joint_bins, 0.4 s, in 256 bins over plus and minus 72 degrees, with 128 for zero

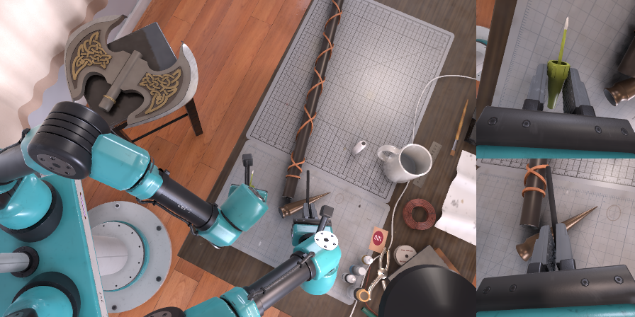R joints -4 52 66 38 49 89, 793 -104 74, 27 74 -62, 94 -34 1, 6. L joints -30 50 94 -43 56 -59, 654 -12 55, 15 25 -96, 88 -47 1, 24. Camera 580 -145 1081, 7 22 -97, 96 -28 0

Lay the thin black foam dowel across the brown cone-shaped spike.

130 132 127 130 127 125 10 129 131 129 126 125 131 0
